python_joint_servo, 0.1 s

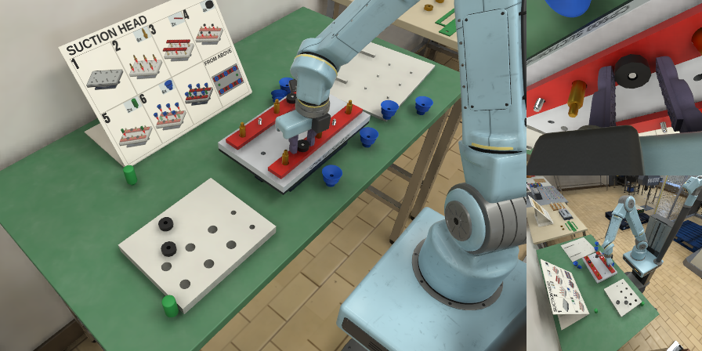R joints 34 25 39 128 -39 40 -149, 442 -14 107, 1 0 -100, 27 96 0, 35. Torso joints 529. Base. Camera 31 583 769, 46 -50 -73, -74 -67 0
arm.servo_j([0.587, 0.444, 0.677, 2.232, -0.673, 0.704, -2.594])
arm.gripper.move(0.035)
torso.move(0.529)
base.move(0.000, 0.000, 0.000)

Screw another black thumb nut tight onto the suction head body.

arm.gripper.move(0.000)
